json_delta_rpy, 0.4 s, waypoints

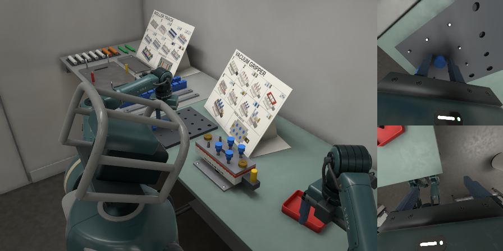R 375 -282 200, 0 0 -100, 0 -100 0, 110. L 465 546 36, 1 0 -100, 72 -70 0, 40. Base. Camera -160 -534 821, 48 69 -54, 82 -57 -1

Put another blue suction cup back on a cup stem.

{"right": {"position": {"x": -0.4, "y": 0.3, "z": 0.1}}, "left": {"position": {"x": -0.4, "y": 0.1, "z": 0.0}, "rotation": {"roll": -0.2, "pitch": -0.2, "yaw": -0.2}, "grip": 0.15}, "base": {"forward": -0.4, "left": 0.3, "turn_left": 0.0}}
